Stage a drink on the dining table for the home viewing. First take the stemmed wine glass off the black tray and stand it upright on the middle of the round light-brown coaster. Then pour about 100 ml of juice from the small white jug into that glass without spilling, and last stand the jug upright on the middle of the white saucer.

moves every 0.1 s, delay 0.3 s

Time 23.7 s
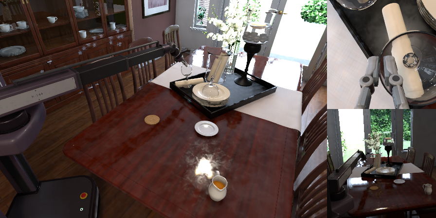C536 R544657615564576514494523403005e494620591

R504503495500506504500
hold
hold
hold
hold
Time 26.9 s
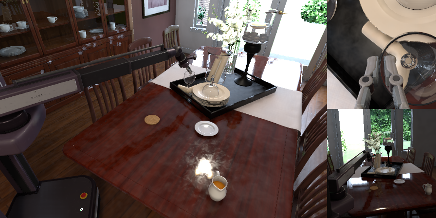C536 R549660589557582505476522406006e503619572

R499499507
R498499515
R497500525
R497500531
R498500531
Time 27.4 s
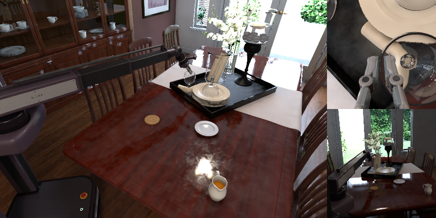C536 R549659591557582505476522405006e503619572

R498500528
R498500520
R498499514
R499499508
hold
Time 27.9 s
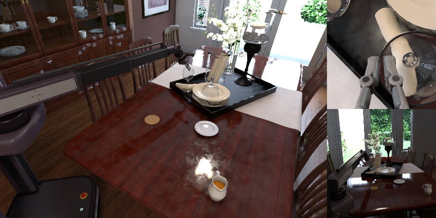C536 R548660606557582504476521405005e502619586

hold
hold
hold
R500498500
R500492500e499493499
R499483500e499485499
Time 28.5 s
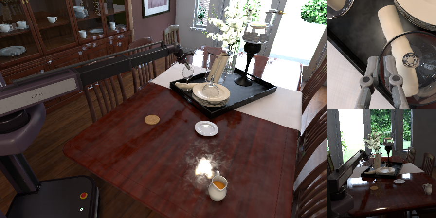C536 R548660608557582504476521405005e502619590

R499476499e498479498
R499471499e497477498
R500470500500500500500e496478498
R500471500e497478499
R500472500e498478499
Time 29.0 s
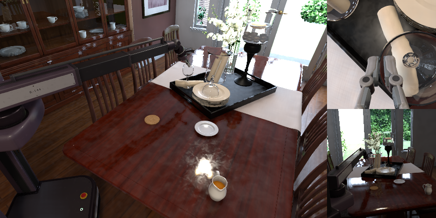C536 R548652608557582504476521405005e502613590

R500473500500500502500e499478499
R499478500e502478499
R499486499e502485500
Re501495500
hold
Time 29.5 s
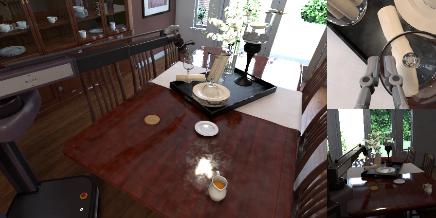C536 R548639609558581505476522405005e501601590

hold
hold
R499499499
R493500495
R485500488
R476499479
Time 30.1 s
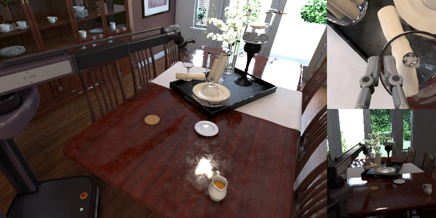C536 R548637608557582505476522405005e502597590

R470499472
R466499467
R464500463500500500500
R463500461501500500500
R464500460
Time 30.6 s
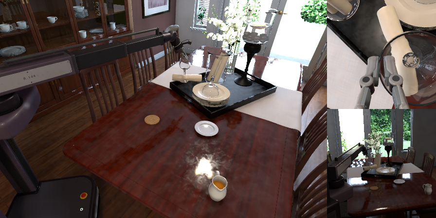C536 R539637600557582505476522405005e493597581

R465500459
R467500457500500500500
R468500456501500500500
R469500456
R470500456501500500500
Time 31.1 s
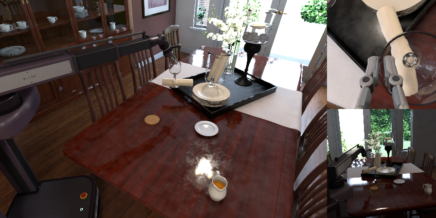C536 R519637579557582506476523406005e473597560

R471500456
R473500454501500500500
R474500453
R475500453
R476500453501500500500
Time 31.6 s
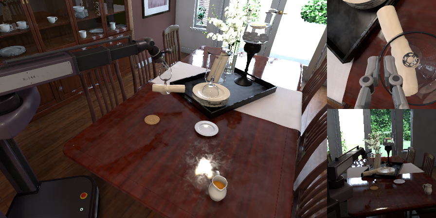C536 R503637555557582508476526406005e456597535

R478500453
R480500456
R483500462
R487500469
R491500476
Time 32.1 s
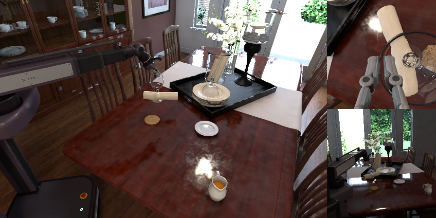C536 R490637529557582510477527407005e442597510

R494500484
R497500491
R499500497
hold
hold
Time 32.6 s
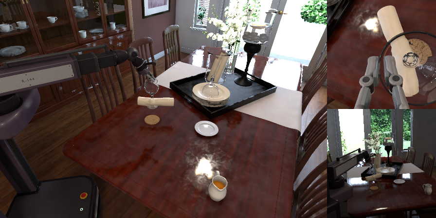C536 R484637513557582510477527407005e435597496

R499502500
R499508500e500508500
R500515500e500516500
R500522500e502520500
R500528500e503522500
R500529500e503522501
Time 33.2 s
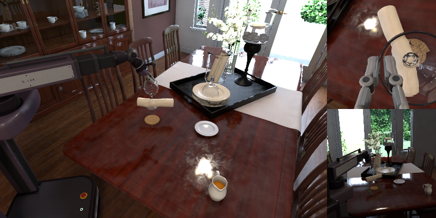C536 R483638513557582509476527407005e435598495

R500527500e502522500
R499526500e500522500
R499526500e500522500
R500526500e500522500
R500522500e499522499
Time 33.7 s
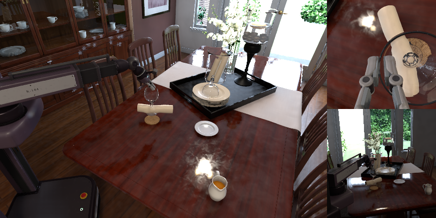C536 R483651513556583509476527407005e436610495

R500515500e497517499
hold
hold
hold
hold
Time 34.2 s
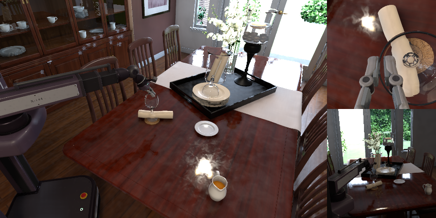C536 R483662513557581510477527407005e435622495

R500499500
hold
R500500500
hold
R500500500500500500523
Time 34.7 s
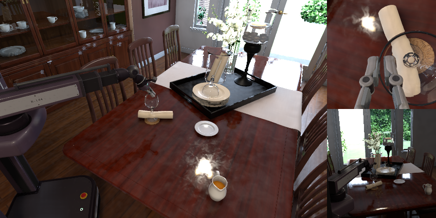C536 R483662513557581509476527407005e435622495

R500501500
hold
hold
hold
hold
hold
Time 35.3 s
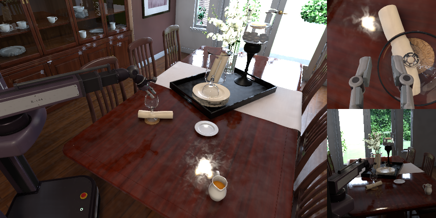C536 R483662513557581509476527407028e435622495

hold
R500496499499501496500
R500491498498503491500
R498485499496504486500
R499480497495505483500
R506477485494508481500
R516476470494510482500
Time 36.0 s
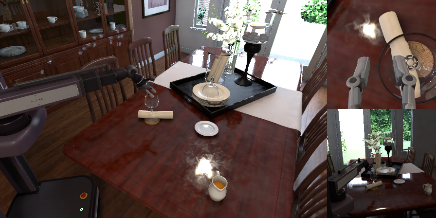C536 R483659512564576506476527407029e432622496

R524481458494510487500
R529489451495509493500
R531494448496508497500
R532497447497508499500
R532499447497508500500
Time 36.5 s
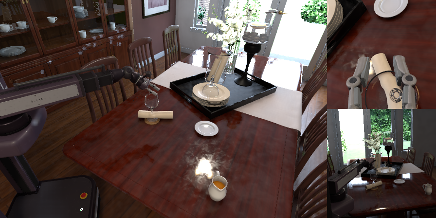C536 R490649499583555488470525408029e428622493

R532499448497508501500
R531500448497508501500
R531500447497508501500
R531500447497508501500
R532500448497508501500
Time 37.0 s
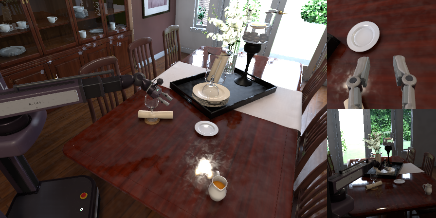C536 R508648471581553473457521412029e444622477

R532500448497508501500
R531500447498508501500
R531500448498508502500
R531500448497508502500
R532500448497508502500
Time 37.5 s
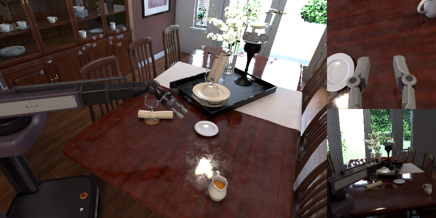C536 R525648443575553460445516418029e463622459

R531500448498508502500
R531500448498508502500
R531500449498508502500
R531499449498508501500
R530499450498507501500
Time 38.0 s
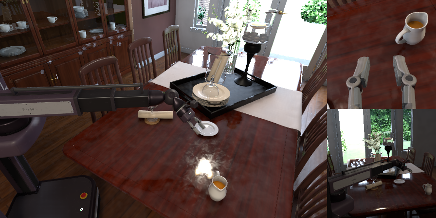C536 R542648415566553447433510426029e483622441

R526500455498506502500
R522500462498506502500
R517500472499505501500
R512499481
R506499490499501500500
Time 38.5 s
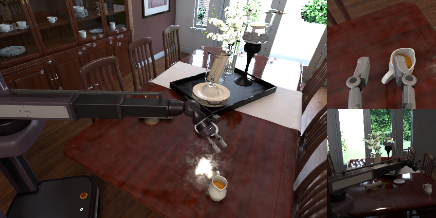C536 R558648389557553437424505435029e504622422

hold
hold
hold
R500502500
R500508500e501508500
R500516500e501515500
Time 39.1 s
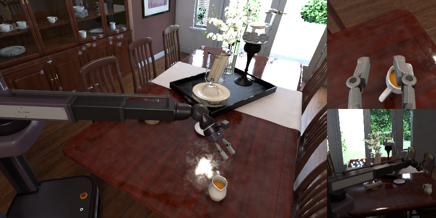C536 R562648382554553435421504438029e512622415

R500523500e501520500
R500528500e502522499
R500529500e502522499
R500527500e502522499
R500526500e501522500
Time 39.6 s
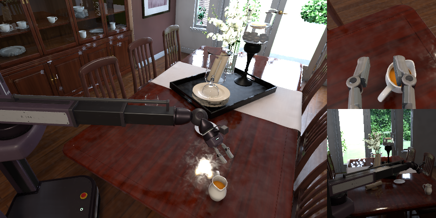C536 R562656382554553435421504438029e512628415

R500526500e501522500
R500524500e501522500
R500518500e500521501
hold
hold
